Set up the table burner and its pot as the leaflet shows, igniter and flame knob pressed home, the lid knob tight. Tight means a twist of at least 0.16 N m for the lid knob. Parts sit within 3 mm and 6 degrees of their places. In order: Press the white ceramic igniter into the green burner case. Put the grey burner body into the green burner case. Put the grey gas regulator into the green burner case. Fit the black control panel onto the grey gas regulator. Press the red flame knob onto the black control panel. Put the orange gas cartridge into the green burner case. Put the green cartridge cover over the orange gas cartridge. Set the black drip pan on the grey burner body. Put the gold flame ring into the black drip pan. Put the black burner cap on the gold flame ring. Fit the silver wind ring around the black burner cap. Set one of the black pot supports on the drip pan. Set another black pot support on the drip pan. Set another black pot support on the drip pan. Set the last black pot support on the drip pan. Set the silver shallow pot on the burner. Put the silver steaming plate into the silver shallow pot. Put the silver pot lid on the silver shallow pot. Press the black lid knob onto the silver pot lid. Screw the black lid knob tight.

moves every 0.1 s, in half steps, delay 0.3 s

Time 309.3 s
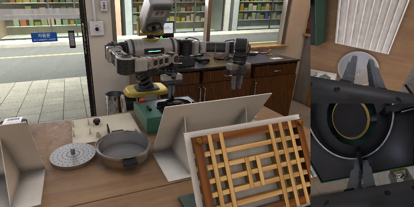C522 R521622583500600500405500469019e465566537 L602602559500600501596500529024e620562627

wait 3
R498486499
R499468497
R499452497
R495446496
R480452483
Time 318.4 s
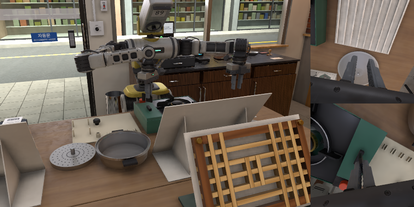C522 R493606540500600500448500414006e419561535 L602602559500600501596500529024e620561627

R575500541501468498500
R573502540501468498500
R574502538500468500500
R574500536500468500500
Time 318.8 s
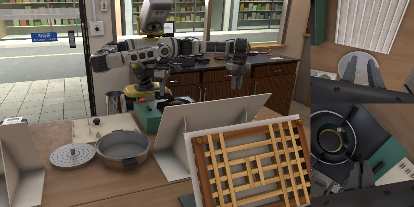C522 R507605547499600500468500405006e438561532 L602602558500600501596500529024e620561627

R574498536501468498500
R572498538501468498500
R572498538500466500500
R572500538498468499500
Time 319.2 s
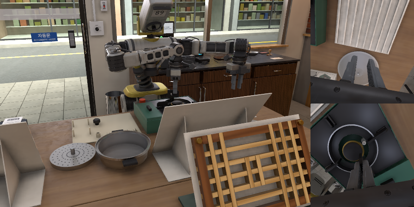C522 R524606555499600501492500400006e456561534 L602602558500600501596500529024e620561627

R569506535499470497500
R562516530501472498500
R540528519500482500500
R518536510
